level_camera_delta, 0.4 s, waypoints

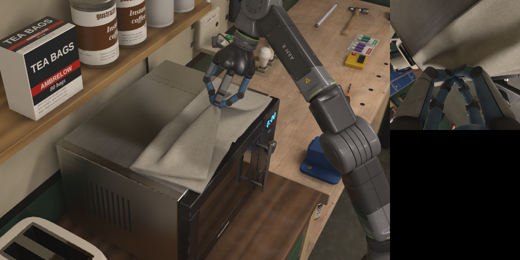R 78 712 1020, -35 91 -22, 92 29 -26, 3, tips 0 -9 144, 10 -3 144, -2 10 145, -8 0 144. Camera 1093, 2 62 78, 100 -3 0

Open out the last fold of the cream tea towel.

R438461538493559524497t500507495i486503492m502485491r512500492
